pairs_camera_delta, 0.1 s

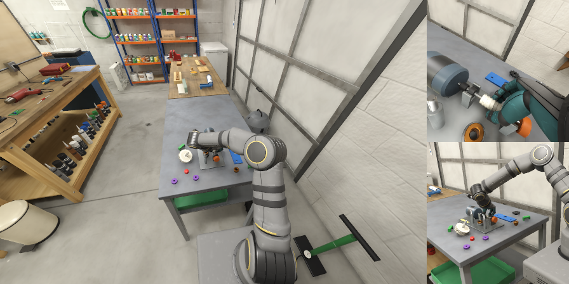R 5 47 793, -10 42 90, 98 -12 17, 20, tips 13 23 104, 20 55 105, 6 56 105. Base. Camera 628, 0 -72 -69

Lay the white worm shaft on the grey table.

grip=-8 thumb thumb_x=+0 thumb_y=+4 thumb_z=+0 index index_x=+0 index_y=-5 index_z=+0 middle middle_x=+0 middle_y=-5 middle_z=+0 | base forward=+0 left=+0 turn_left=+0.0
